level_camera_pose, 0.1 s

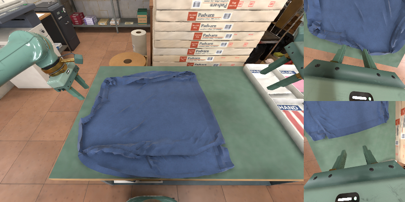R 381 261 313, -25 93 27, -1 -28 96, 50. L -288 372 363, 24 97 9, 0 9 -100, 50. Base. Head 0 50. Camera 1343, 0 77 64, 100 0 0
R595565328475593527499472596050 L428593341524597509500509400050 B500500500 E500500

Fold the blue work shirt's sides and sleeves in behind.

L429599348524597505500505400050
